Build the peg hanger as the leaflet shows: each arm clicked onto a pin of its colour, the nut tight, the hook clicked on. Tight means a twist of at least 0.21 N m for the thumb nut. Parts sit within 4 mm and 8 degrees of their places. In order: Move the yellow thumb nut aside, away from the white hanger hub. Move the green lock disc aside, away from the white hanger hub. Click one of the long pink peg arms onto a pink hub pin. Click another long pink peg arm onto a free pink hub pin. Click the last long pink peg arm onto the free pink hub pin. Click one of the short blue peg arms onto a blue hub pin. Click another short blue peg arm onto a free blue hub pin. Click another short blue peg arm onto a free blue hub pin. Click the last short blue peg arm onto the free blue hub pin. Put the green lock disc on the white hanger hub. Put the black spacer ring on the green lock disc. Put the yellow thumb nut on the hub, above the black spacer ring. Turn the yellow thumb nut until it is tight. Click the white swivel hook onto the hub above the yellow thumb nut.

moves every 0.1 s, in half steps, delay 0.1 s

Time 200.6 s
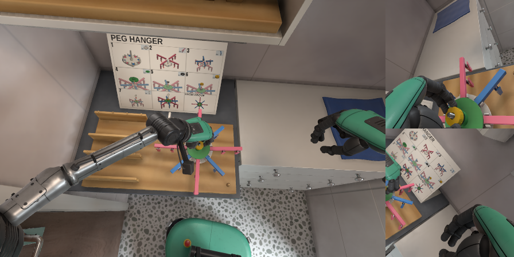C567 R581596281500600500466500594010t515534624i524559625m507559625r490540566l479539559e658561208 L516648296500600501405500469022t515470624i524433625m507434624r490458556l478459551e436578235

L497502503497596501500
L498502504496602500500
L498502504496604500500
L499502502497584501500
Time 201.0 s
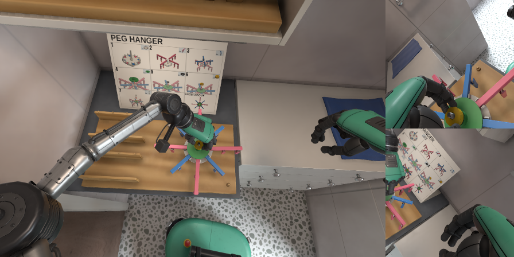C567 R581596281500600500466500594010t515534624i524559625m507559625r490540566l479539559e658561208 L516648297501600500408501539022t514470624i524433625m507433624r490458556l478459551e449583245

L497500501497544501500
hold
Lt502483495i497511498
hold
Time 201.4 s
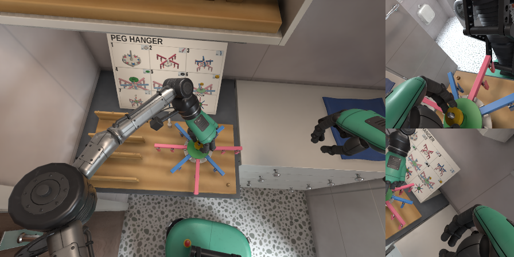C567 R581596281500600500466500594010t515534624i524559625m507559625r490540566l479539559e658561208 L516648297501600500423501564022t513470623i524433625m507433624r490458556l478459551e454584249

hold
hold
L497502501499498502500t502490497i499506498m500506498
L497502501499494502500t500499500i500501500m500501500
L497502501500486500500t500501500i500499500m500499500e491492496
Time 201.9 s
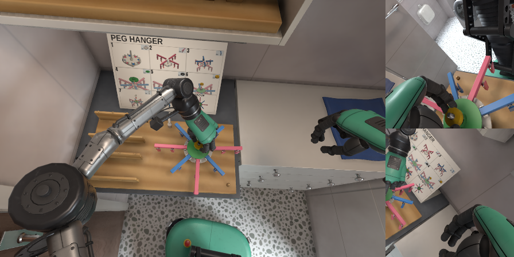C567 R581596281500600500466500594010t515534624i524559625m507559625r490540566l479539559e658561208 L517648296501600499422501563022t513471624i523433625m507433624r490458556l478459551e454584248

L496502500500474500500t500501500i500498500m500498500
L494502499502442501500t501502500i500498500m500498500
L494502499502410501500t501503500i500498500m500498500
L496498498502394501500t500503500i499497500m500498500e427482441
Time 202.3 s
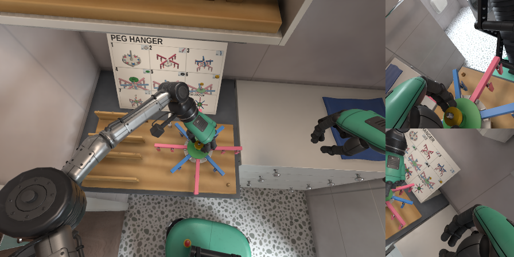C567 R581596281500600500466500594010t515534624i524559625m507559625r490540566l479539559e658561208 L516648296500600500407500536028t513473624i524430626m507429625r490458556l478459551e444582242

L499498497500394500500
L501498498501406498500
L503500497503418499500t500501500m500500499
L505498498503424499500
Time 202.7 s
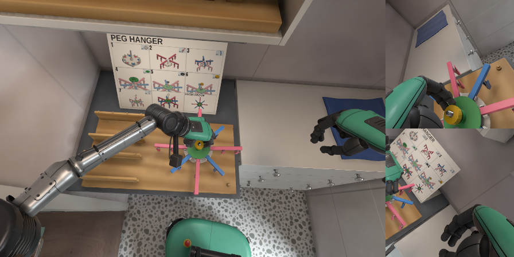C567 R581596281500600500466500594010t515534624i524559625m507559625r490540566l479539559e658561208 L515648296499600499406499466033t513475624i523427626m507428625r490458556l478459551e435578233

L505500498501428498500
L503500497501428498500t500501500i500501499m500501500r500500501
L501500498502426501500t501502500i501501500m500501501r500501504l500501504
L500500500502420501500l500501503
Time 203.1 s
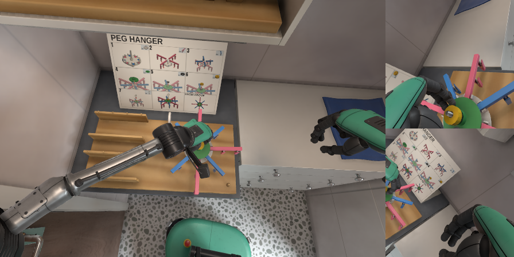C567 R581596281500600500466500594010t515534624i524559625m507559625r490540566l479539559e658561208 L516649295500600499437499422033t513476624i523428625m507428624r490458557l478459551e433578231

L501500503502412501500r500500503l500500503e523508527
L503498503502402501500r500500502l500500502
L503498503502396501500l501501502e560508558
L504500502502392501500r500500502l501502503
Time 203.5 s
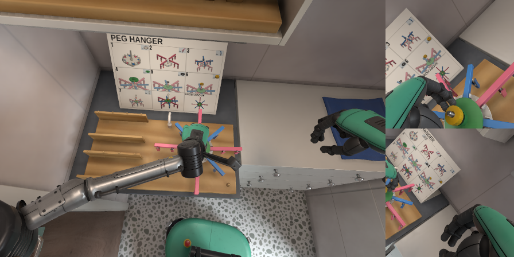C567 R581596281500600500466500594010t515534624i524559625m507559625r490540566l479539559e658560208 L516649295501600499499499400034t514477624i524428626m507429625r490458561l478459555e441580239

L504498502501392503500r500500502l501501503e585512565
L504500500500394504500t501501501r500500502
L505500498500394504500r500500502l500500502e587518550
L505502498499392502500e587516541
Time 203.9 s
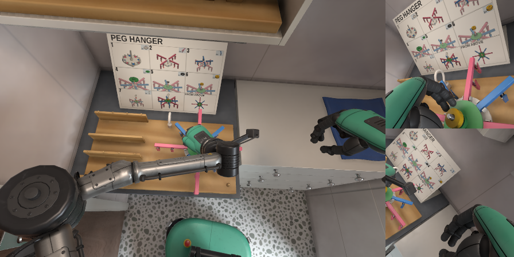C567 R581596281500600500466500594010t515534624i524559625m507559625r490540566l479539559e658561208 L517649296501600500570499429035t514478624i524428626m507429625r490459564l479461558e458583251

L503502499499394502500r500501501e581494535
L503500499499428502500r500501501e556482522
L501500498499470502500
Lr500501501
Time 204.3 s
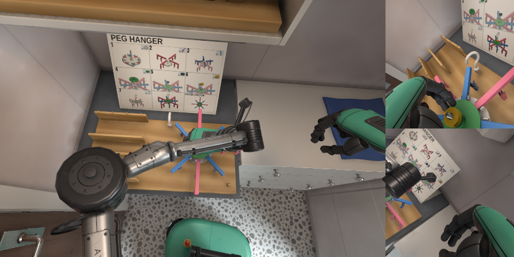C567 R581596281500600500466500594010t515534624i524559625m507559625r490540566l479539559e658561208 L518649295500600501599500483035t515478625i524428626m507429625r490459565l478461560e469582255

hold
hold
hold
L502500501498502499500t500494500i500505500m499504501
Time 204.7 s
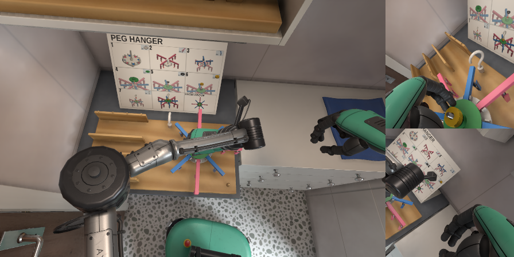C567 R581596281500600500466500594010t515534624i524559625m507559625r490540566l479539559e658561208 L518649295500600500599500484035t515478625i524428626m507429625r490460566l478461560e469582255

L499500502500506500500i500511500m499509501e500486500
L497498501500512500500t500494500i500506500m500505500e497472501
L498496499500524500500t500494499i500501499m500500499
L499500497498556499500i500503499m500503499
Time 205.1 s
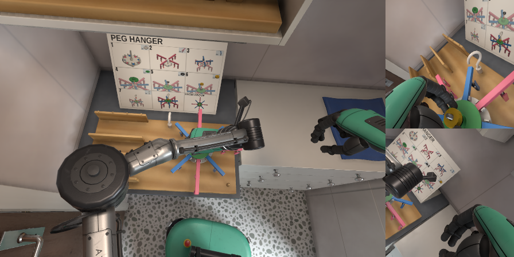C567 R581596281500600500466500594010t515534624i524559625m507559625r490540566l479539559e658561208 L518649295500600500597500477025t515474625i524435626m506434626r490460566l478461560e468579255

L498496499498588499500t500490497i499507498m500507498r500499498l501500498
L496496498498604499500t501485496i498512498m500511497r500500497
L496498498500606500500t501483494i498511497m500510496l501499497
L496498498500606500500t501482495r500500497
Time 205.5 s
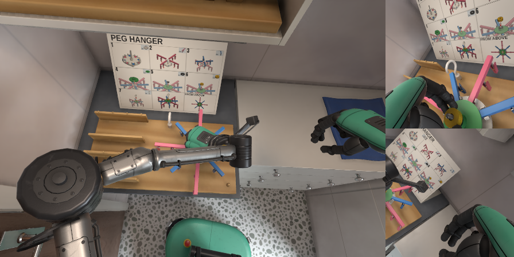C567 R581596281500600500466500594010t515534624i524559625m507559625r490540566l479539559e658561208 L517649295500600499564499423022t516473625i524436626m506435626r490460564l479461558e454575249

L496498498498606499500r500500497l501500497e415490440
L496498498498606499500t500482495l500500498
L495500496498604499500r500500497l500500498
L495500496499596497500m500508497l500500498e451494451
